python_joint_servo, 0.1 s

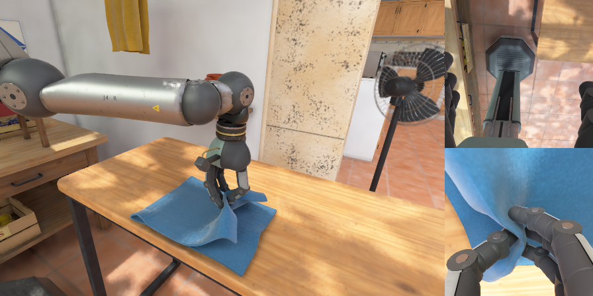R joints 25 32 57 54 -43 -97 -107, 409 -715 844, 0 3 -100, 4 100 3, 5, tips 0 -9 145, 23 -1 145, 0 14 147, -23 5 145. L joints 151 -8 -122 75 -69 68 -102, 482 -63 1345, 0 0 -100, 0 -100 0, 126, tips 0 76 145, 23 -74 147, 0 -74 147, -23 -74 147. Torso joints 813. Camera 18 -933 1154, 79 47 -39, 52 -86 2
right.servo_j([0.437, 0.562, 1.003, 0.949, -0.758, -1.697, -1.874])
right.gripper.move(0.005)
right.move_thumb(0.000, -0.009, 0.145)
right.move_index(0.023, -0.001, 0.145)
right.move_middle(0.000, 0.014, 0.147)
right.move_ring(-0.023, 0.005, 0.145)
left.servo_j([2.628, -0.140, -2.127, 1.315, -1.210, 1.183, -1.778])
left.gripper.move(0.126)
left.move_thumb(0.000, 0.076, 0.145)
left.move_index(0.023, -0.074, 0.147)
left.move_middle(0.000, -0.074, 0.147)
left.move_ring(-0.023, -0.074, 0.147)
torso.move(0.813)

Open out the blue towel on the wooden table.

right.servo_j([0.420, 0.568, 0.980, 0.920, -0.736, -1.650, -1.879])
right.gripper.move(0.000)
right.move_thumb(0.000, 0.013, 0.133)
right.move_index(0.023, -0.010, 0.140)
right.move_middle(0.000, 0.000, 0.142)
right.move_ring(-0.023, -0.005, 0.141)
left.servo_j([2.623, -0.137, -2.122, 1.323, -1.202, 1.174, -1.766])
torso.move(0.826)
